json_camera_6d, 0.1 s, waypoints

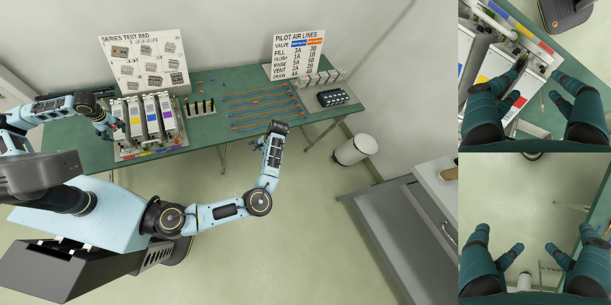R 158 7 898, -17 46 87, -47 -82 34, 112, tips 19 -74 128, 19 73 128, -19 25 130, -19 -25 130. L -553 -95 848, -8 42 91, -61 70 -38, 48, tips 19 32 131, 19 -32 131, -19 -32 131, -19 32 131. Base. Camera 966, 9 -42 -90
{"right": {"position": [0.158, 0.007, 0.898], "rotation": [-0.866, 0.352, -0.356, -0.470, -0.815, 0.339], "gripper": 0.112, "thumb": [0.019, -0.074, 0.128], "index": [0.019, 0.073, 0.128], "middle": [-0.019, 0.025, 0.130], "ring": [-0.019, -0.025, 0.130]}, "left": {"position": [-0.553, -0.095, 0.848], "rotation": [0.790, 0.582, -0.195, -0.608, 0.699, -0.378], "gripper": 0.048, "thumb": [0.019, 0.032, 0.131], "index": [0.019, -0.032, 0.131], "middle": [-0.019, -0.032, 0.131], "ring": [-0.019, 0.032, 0.131]}, "base": [0.000, 0.000, 0.000]}

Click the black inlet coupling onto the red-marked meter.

{"right": {"position": [0.159, 0.006, 0.898], "rotation": [-0.867, 0.352, -0.354, -0.470, -0.815, 0.340], "gripper": 0.112, "thumb": [0.019, -0.074, 0.128], "index": [0.019, 0.073, 0.128], "middle": [-0.019, 0.025, 0.130], "ring": [-0.019, -0.025, 0.130]}, "left": {"position": [-0.609, -0.090, 0.840], "rotation": [0.860, 0.490, -0.144, -0.502, 0.762, -0.410], "gripper": 0.048, "thumb": [0.019, 0.032, 0.131], "index": [0.019, -0.032, 0.131], "middle": [-0.019, -0.032, 0.131], "ring": [-0.019, 0.032, 0.131]}, "base": [0.000, 0.000, 0.000]}
